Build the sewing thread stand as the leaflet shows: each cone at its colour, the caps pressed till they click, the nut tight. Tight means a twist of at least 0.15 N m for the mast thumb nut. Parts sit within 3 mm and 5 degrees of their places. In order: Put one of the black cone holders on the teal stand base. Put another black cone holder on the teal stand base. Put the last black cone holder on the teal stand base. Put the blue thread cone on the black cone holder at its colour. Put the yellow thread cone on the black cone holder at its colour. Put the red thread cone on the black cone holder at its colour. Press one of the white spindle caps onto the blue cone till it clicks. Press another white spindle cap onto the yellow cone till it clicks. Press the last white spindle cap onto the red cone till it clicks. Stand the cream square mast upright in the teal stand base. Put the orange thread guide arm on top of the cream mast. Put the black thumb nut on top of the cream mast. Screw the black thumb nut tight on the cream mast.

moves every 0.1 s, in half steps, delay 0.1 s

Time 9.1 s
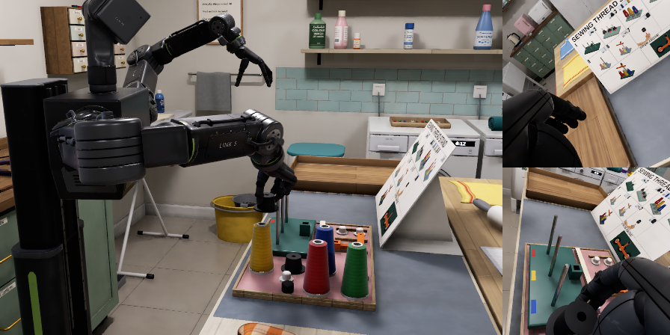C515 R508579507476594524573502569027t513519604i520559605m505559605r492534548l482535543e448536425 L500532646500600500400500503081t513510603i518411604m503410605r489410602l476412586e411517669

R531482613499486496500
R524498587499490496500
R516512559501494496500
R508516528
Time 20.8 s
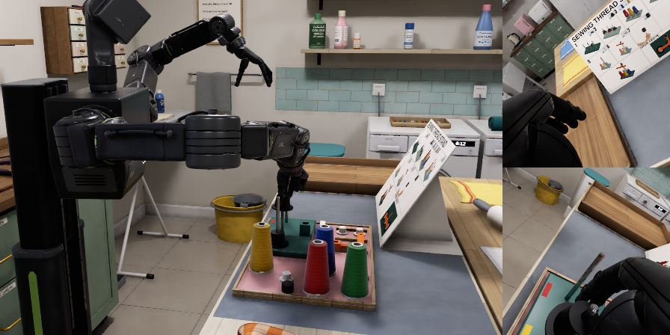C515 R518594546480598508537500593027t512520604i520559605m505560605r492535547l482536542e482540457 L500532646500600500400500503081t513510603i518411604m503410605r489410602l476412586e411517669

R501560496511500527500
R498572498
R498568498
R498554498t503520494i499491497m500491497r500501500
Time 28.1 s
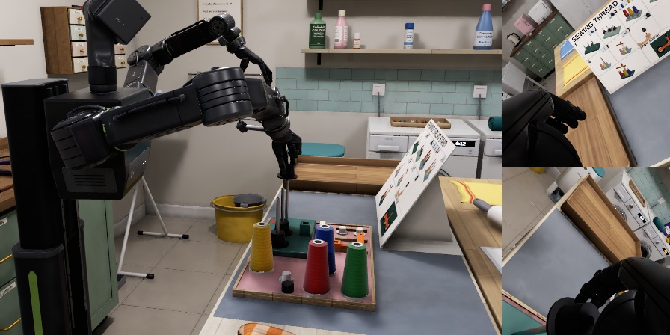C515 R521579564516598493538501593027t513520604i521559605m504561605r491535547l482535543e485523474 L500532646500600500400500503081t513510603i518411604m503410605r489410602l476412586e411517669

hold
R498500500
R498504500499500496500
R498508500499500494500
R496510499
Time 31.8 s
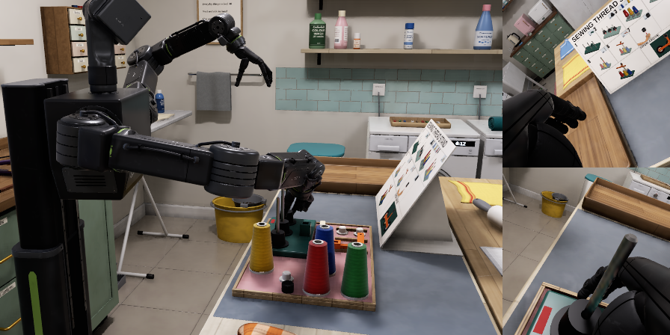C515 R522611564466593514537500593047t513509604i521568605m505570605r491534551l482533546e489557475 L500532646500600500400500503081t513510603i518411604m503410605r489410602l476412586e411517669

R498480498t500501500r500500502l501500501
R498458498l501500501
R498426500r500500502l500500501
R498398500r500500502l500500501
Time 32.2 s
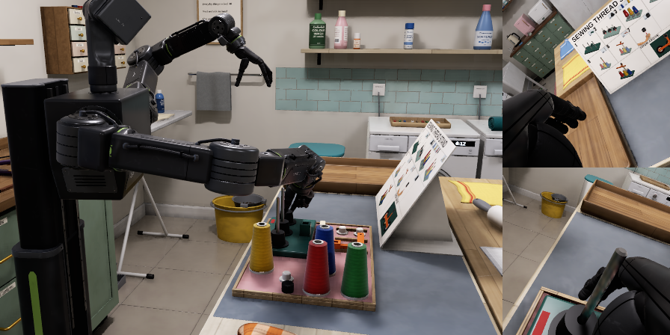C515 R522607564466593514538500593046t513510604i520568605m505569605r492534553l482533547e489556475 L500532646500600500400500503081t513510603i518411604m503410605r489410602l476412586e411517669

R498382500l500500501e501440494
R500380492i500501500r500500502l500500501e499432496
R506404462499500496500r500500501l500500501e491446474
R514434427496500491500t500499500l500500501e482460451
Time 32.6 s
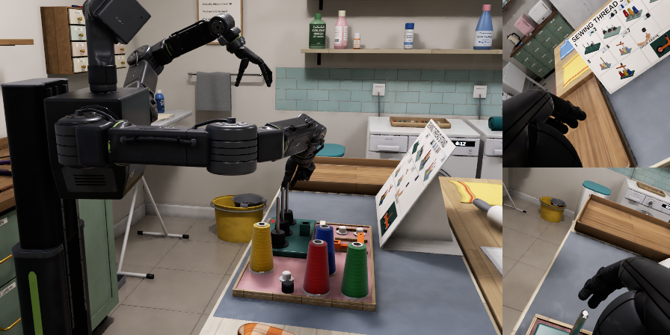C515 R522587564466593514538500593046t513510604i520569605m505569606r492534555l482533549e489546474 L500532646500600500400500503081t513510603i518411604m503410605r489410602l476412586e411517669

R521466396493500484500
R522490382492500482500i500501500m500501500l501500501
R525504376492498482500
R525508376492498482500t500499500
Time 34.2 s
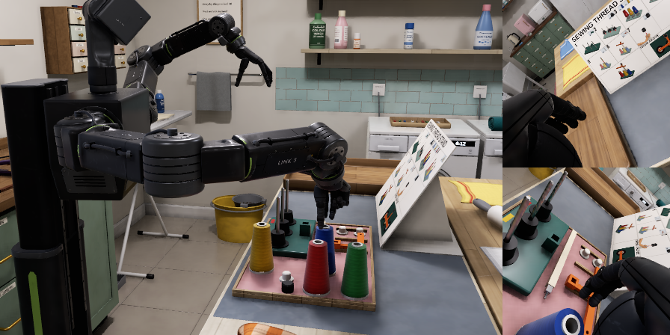C515 R537590499500600500537500593051t513508604i520571605m505571605r492534555l482533550e468545438 L500532646500600500400500503081t513510603i518411604m503410605r489410602l476412586e411518669

hold
R497516497500500498500
R497532497
R497542497
R496540499t500503500i500497500m500497500
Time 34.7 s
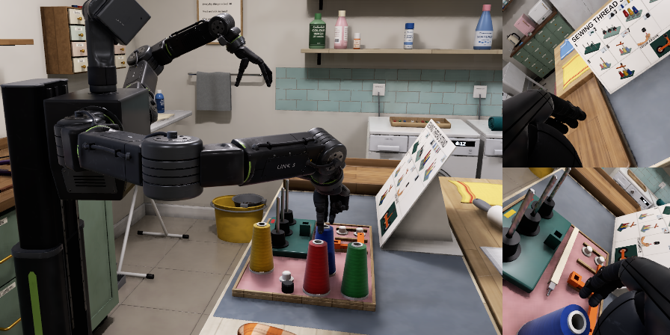C515 R537593499500600500537500593051t513508604i520571605m505571605r492534555l482533550e468546438 L500532646500600500400500503081t513510603i518411604m503410605r489410602l476412586e411518669

R496528499t500509500i500491500m500491500
R496516499t500512500i500487500m500488500
Rt500511500i500489500m500489500
Rt500502500i500501500m500500499
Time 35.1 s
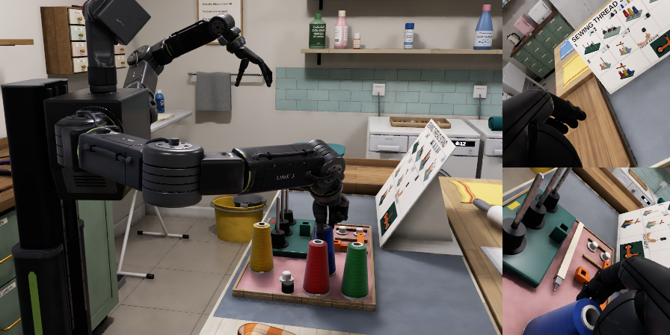C515 R537598499500600500537500593033t513516605i520561605m505562606r492534555l482533550e468548438 L500532646500600500400500503081t513510603i518411604m503410605r489410602l476412586e411518669

Rt501511498i499499499m500497498r500500498l500500498
Rt502519495i499494498m500493496
Rt502519495i499491498m500490497r500500497
R498494500t501520494i499487497m500487496l501500498
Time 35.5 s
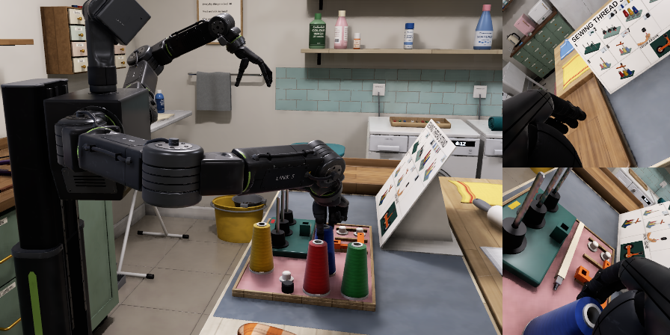C515 R537598499500600500537500593031t513518604i520562605m505563605r492534554l482533548e468548438 L500532646500600500400500503081t513510603i518411604m503410605r489410602l476412586e411518669

R498476500i499487498r500500498
R496450501r500500498l501500498
R490416508t502521494i498490498m500488497r500500498l500500498
R479390520e496452499
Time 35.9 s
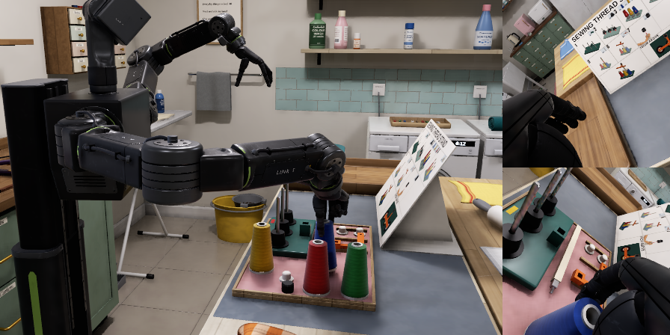C515 R537593499500600500537500593031t513517604i520560605m505562605r492534551l483533546e467547437 L500532646500600500400500503081t513510603i518411604m503410605r489410602l476412586e411518669

R465384537r500500498l500500498e496442501
R451390557e499444506
R437406572
R429418583r500501499l500501499
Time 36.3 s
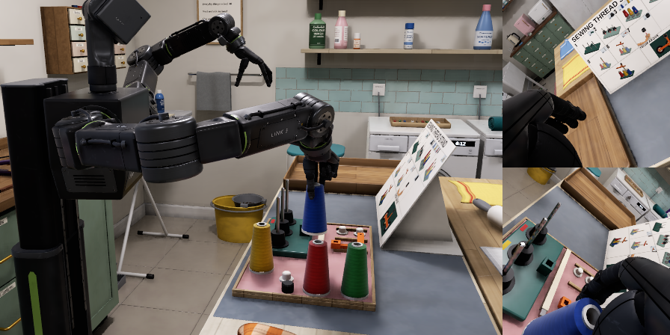C515 R531574506501600500537500593031t513517604i520561605m505562605r492534549l482533544e467538437 L500532646500600500400500503081t513510603i518411604m503410605r489410602l476412586e411517669

R424430588500500500500
R424440588
R434462576
R451484557r500501499l500501499
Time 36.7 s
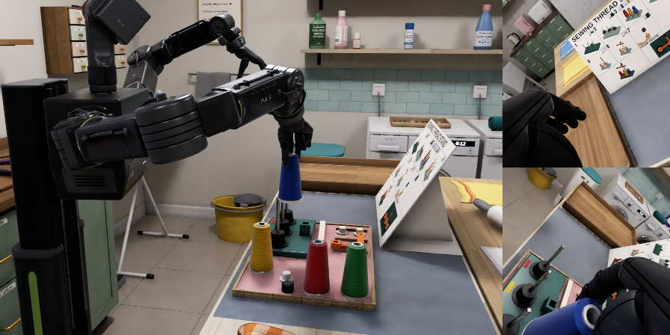C515 R518562521501600499537500593031t513517604i520561605m505562605r492534548l482534543e467531440 L500532646500600500400500503081t513510603i518411604m503410605r489410602l476412586e411517669

R470498532
hold
hold
hold
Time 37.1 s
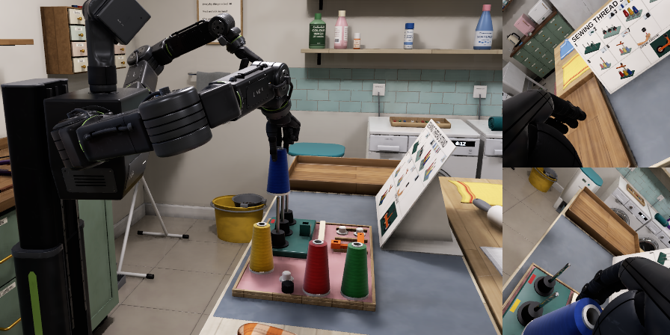C515 R514561527501600499537500593031t513517604i520561605m505562605r492535547l482535542e469529442 L500532646500600500400500503081t513510603i518411604m503410605r489410602l476412586e411517669

hold
R498516500502500502500
R500534500e502510498
R500556500502500502500e503518497
R500570500
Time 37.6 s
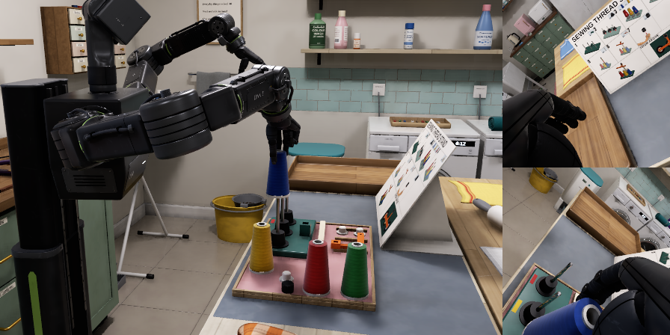C515 R514564527500600500537500593031t513517604i520561605m505562605r492535547l482535542e469530442 L500532646500600500400500503081t513510603i518411604m503410605r489410602l476412586e411517669

R498586500
R496596499
R497596497
R497586497e504534499
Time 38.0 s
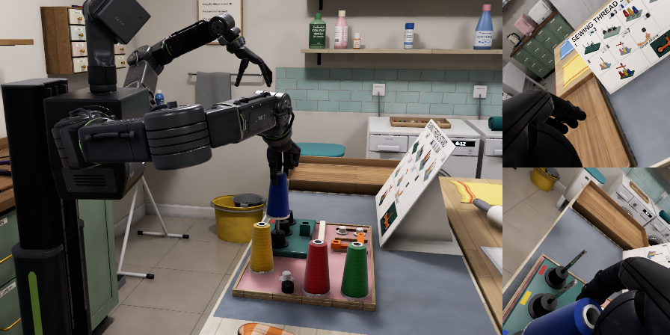C515 R514578528499600500537500593031t513517604i520561605m505562605r492535547l482535542e470536441 L500532646500600500400500503081t513510603i518411604m503410605r489410602l476412586e411517669

R496568499e504522501
R496548499t500516496i500492498m499491497r500501500
R498528500t500506499i500497499m500497499
R498514498t500499500i500501500m500501500r500499500
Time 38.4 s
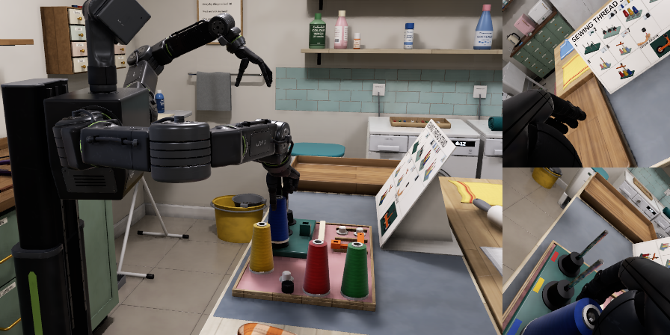C515 R514591528499600500537500593031t513517604i520561605m505562605r492535547l482535542e470540441 L500532646500600500400500503081t513510603i518411604m503410605r489410602l476412586e411517669

Rt500499500i499502500r500499500
Rt500499500i499502500m500502500
Rt500498500i500502500m500502500
Rt500494500i500505500m500506500r500500501l500500501
R498500500t500493500i500507500m500507500r500498502l500499503
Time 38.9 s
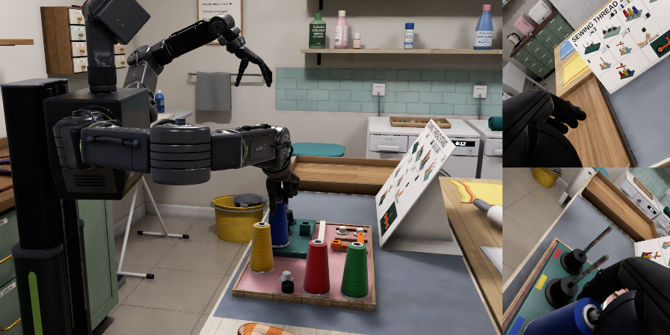C515 R514593527499600500537500593036t513515604i519563605m505564605r492535547l482535542e470541441 L500532646500600500400500503081t513510603i518411604m503410605r489410602l476412586e411517669

Rm500505500r500499505l500498505
Rm500502500l500499503
R497496497r500500503
R497478497r499500503l501500503
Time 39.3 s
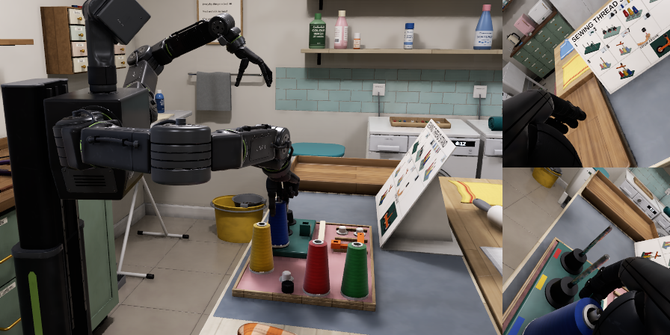C515 R514593528499600500537500593049t513508604i520570605m505571605r492534552l482533547e471541441 L500532646500600500400500503081t513510603i518411604m503410605r489410602l476412586e411517669

R497456493l501499503
R489434475r500500502
R480426451i500501500l500500501
R468444421
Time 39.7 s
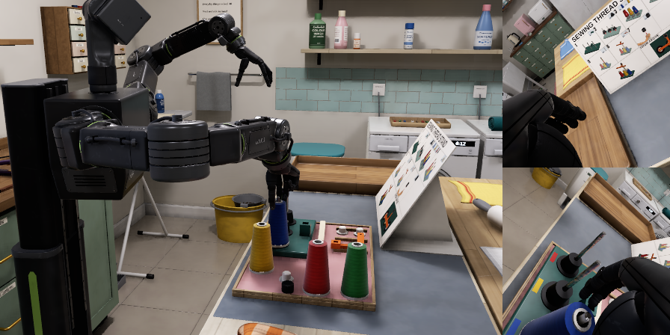C515 R514587526499600500537500593050t513508604i519570605m505571605r491534555l482533549e469539440 L500532646500600500400500503081t513510603i518411604m503410605r489410602l476412586e411517669

R460476403t500499500m500501500
R457512397
R460536403498500500500e418522445
R470546430
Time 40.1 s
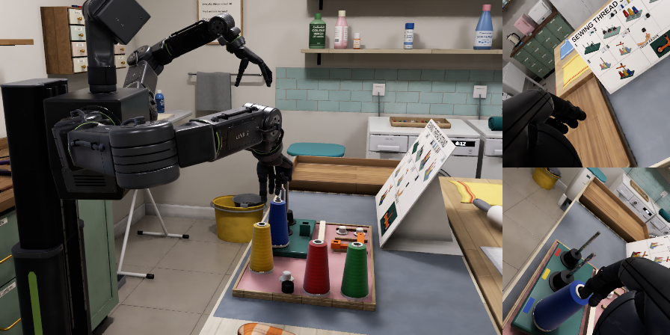C515 R508581512500600501537499593051t513507604i520571605m505571605r492534555l482533550e457540429 L500532646500600500400500503081t513510603i518411604m503410605r489410602l476412586e411518669

R480546459
R490534481
hold
hold
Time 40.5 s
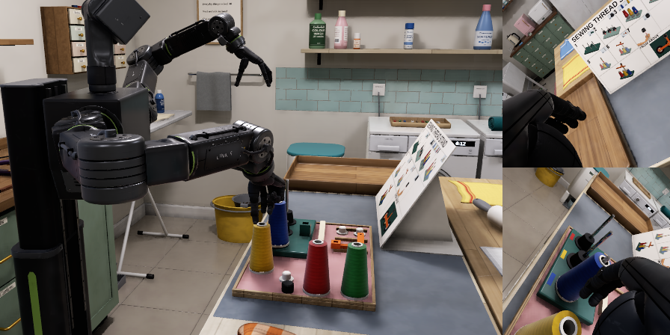C515 R504589503500600500538500593051t513507604i520571605m505571605r492534555l482533550e448543424 L500532646500600500400500503081t513510603i518411604m503410605r489410602l476412586e411517669

hold
hold
R496516501
R496532501
R496542501
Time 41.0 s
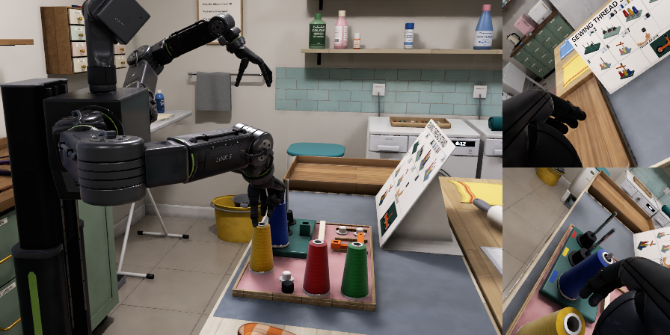C515 R504590502500600500538500593051t513507604i520571605m505572605r492534555l482533550e448543424 L500532646500600500400500503081t513510603i518411604m503410605r489410602l476412586e411517669

R498538500t500503500i500497500m500497500
R498526500t500509500i500491500m500491500
R498514500t500513500i500488500m500488500
R498506500t500512500i500489500m500488500
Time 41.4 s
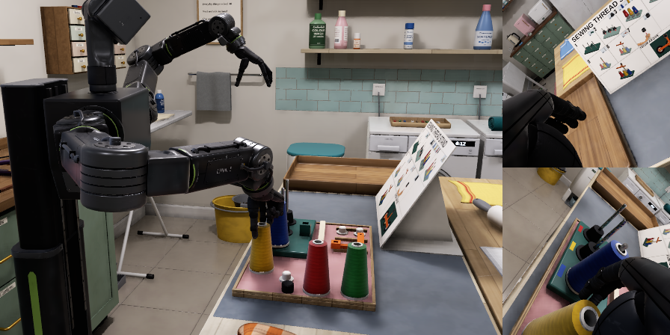C515 R504597503500600500537500593045t513510604i520567605m505568605r492534555l482533550e449546424 L500532646500600500400500503081t513510603i518411604m503410605r489410602l476412586e411517669

Rt500501500i500501500m500500499
Rt501509498i500498499m500497498r500501499l500500499
Rt501517496i499494499m500493497r500500497l500500498
Rt502519495i499491498m500491497l501500498
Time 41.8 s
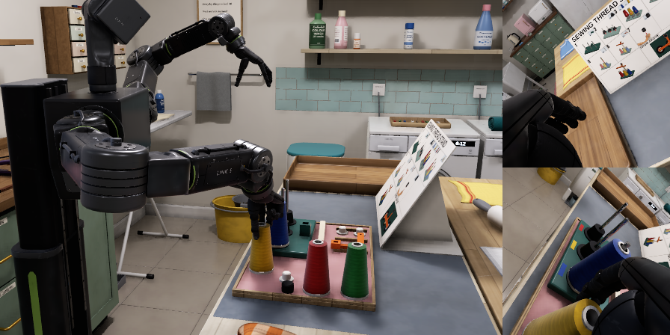C515 R504597503500600500537500593034t513516604i520563605m505563605r492534555l482533550e449546424 L500532646500600500400500503081t513510603i518411604m503410605r489410602l476412586e411517669

R498496500t502521494i499488497m500487496r500500498l501500498
R498480500i499487497r500500498l501500498
R498456500r500500498l500500498
R498422500i498489498r500500498l500500498
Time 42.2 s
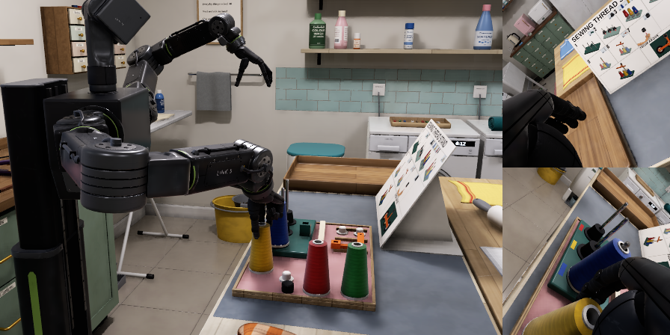C515 R504597503500600500537500593031t513518604i520561605m505562605r492534552l483533547e449546424 L500532646500600500400500503081t513510603i518411604m503410605r489410602l476412586e411517669

R500394500e500462502
R499376504t502522494m499489497r500500498l500500498
R501372515
R508382539500504502500
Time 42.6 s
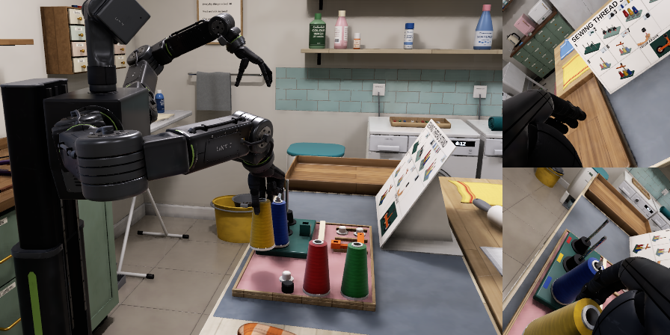C515 R504581503500600500538500593031t513517604i520561605m505562605r492534550l482533545e448540425 L500532646500600500400500503081t513510603i518411604m503410605r489410602l476412586e411517669

R519400565500508500500r499501499l500501499
R529432594500510500500e573444559
R535462612500512500500
R537484623500514500500
